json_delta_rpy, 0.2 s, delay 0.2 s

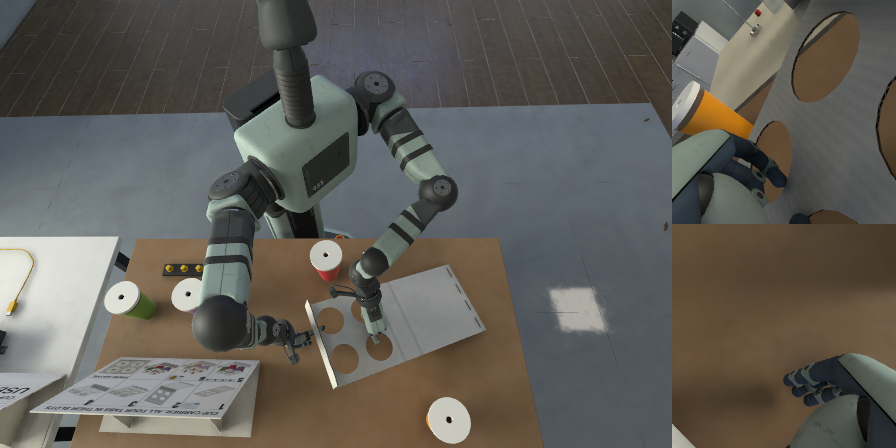R 319 -267 65, 35 79 -50, -20 -46 -86, 81, tips 13 -10 103, 18 89 104, 3 90 105, -11 90 102. L 420 -146 87, -1 -1 -100, -91 41 0, 16, tips 14 -19 91, 14 -57 92, 6 -38 53, -8 -36 47. Base. Camera 555 -338 1106, -38 31 -87, 70 72 -5

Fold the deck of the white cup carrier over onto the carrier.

{"left": {"grip": 0.15, "thumb": {"thumb_x": -0.5, "thumb_y": 8.0, "thumb_z": 2.5}, "index": {"index_x": -1.5, "index_y": -8.5, "index_z": 3.5}, "ring": {"ring_x": -0.5, "ring_y": 1.1, "ring_z": -0.1}}}
